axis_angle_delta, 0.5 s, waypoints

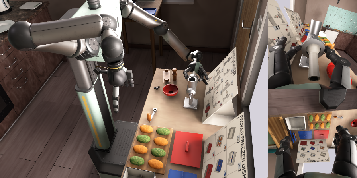R 310 -453 475, 0 0 -100, 0 100 0, 126, tips 0 -75 145, 23 74 147, 0 74 147, -23 74 147. L 566 77 147, -2 -100 0, -99 2 14, 61, tips 0 43 145, 23 -78 145, 0 -36 147, -23 -86 142. Base. Camera 613 -1110 1154, -26 69 -67, 96 25 -11

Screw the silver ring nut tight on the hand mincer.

right position: -0.1 0.0 0.0; rotation: -0.46 -0.89 0.00 0.1
left position: 0.0 0.0 0.1; rotation: 0.03 1.00 0.00 15.3; gripper: 6.5; thumb: 0.0 0.3 0.0; index: 0.0 -0.1 -0.1; middle: 0.0 -0.3 0.0; ring: 0.0 -0.1 -0.1
base: 0.0 0.0 0.0
